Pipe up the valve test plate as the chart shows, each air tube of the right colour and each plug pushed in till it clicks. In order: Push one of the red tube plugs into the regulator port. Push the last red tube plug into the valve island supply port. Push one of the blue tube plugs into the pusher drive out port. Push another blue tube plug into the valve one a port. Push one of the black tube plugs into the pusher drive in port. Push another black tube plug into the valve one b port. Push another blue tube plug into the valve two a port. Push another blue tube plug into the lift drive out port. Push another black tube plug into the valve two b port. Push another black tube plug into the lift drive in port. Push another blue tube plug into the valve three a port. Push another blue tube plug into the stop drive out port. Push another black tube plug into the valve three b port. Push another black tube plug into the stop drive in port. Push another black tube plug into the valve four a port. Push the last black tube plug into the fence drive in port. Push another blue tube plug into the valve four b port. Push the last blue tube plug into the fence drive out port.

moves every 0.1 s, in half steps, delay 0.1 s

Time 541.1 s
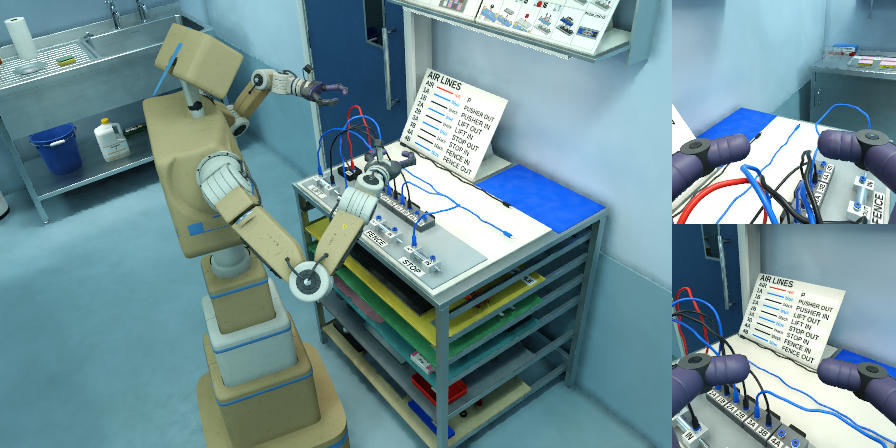C535 R516695599537508593593500463040t500471630i500528630e457720504 L486695692585508448448500415040t500529631i500472631e384723733

B502513474
B501508486
B500503494
B498504491
B495509481
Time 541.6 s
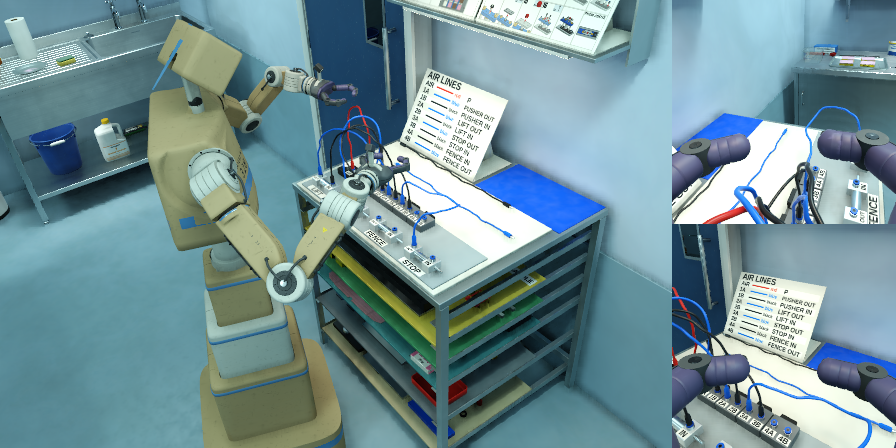C535 R513695594544508589590500455040t500471630i500528630e447720504 L491695689580508441441500419040t500529631i500472631e393723739

B492514470
B491519460
B489524451
B487528443
B485531435
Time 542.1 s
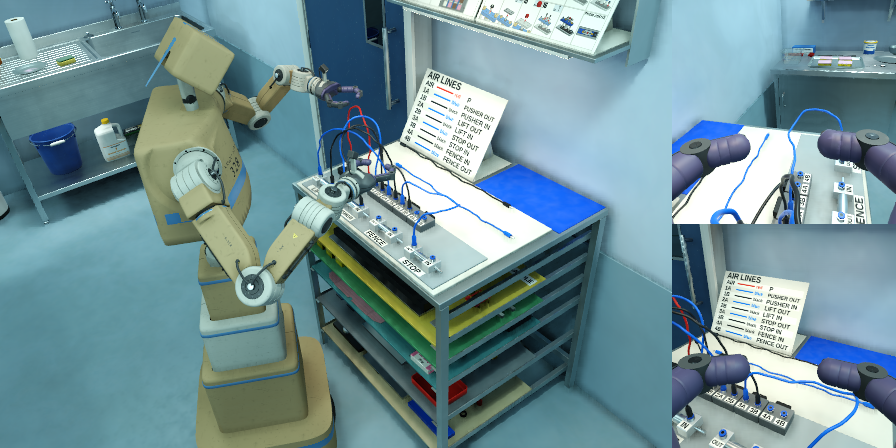C535 R504695585555508583583500445040t500471630i500528630e426720505 L494694682572508432431500427040t500529631i500472631e403723744

B484534429
B483537423
B484537423
B483538422
B483538421
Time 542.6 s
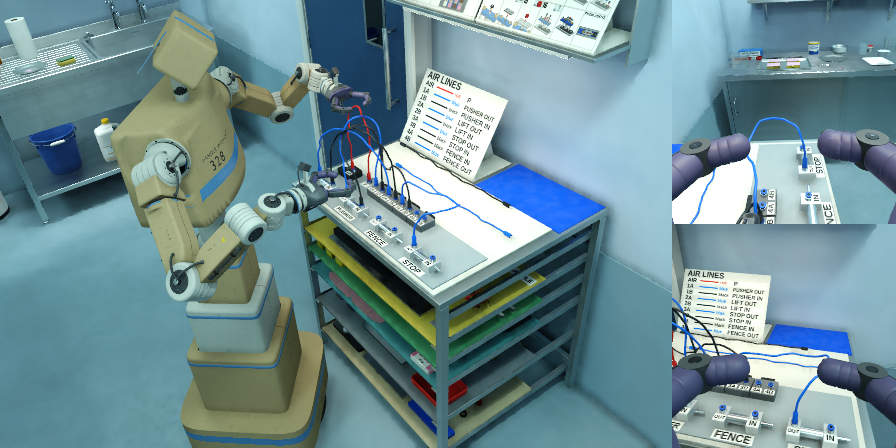C535 R480695572575508565565500424040t500471630i500528630e384720514 L496694668551508415414500448040t500529631i500472631e426723751

B483538422
B484536426
B485533431
B486530438
B488527445
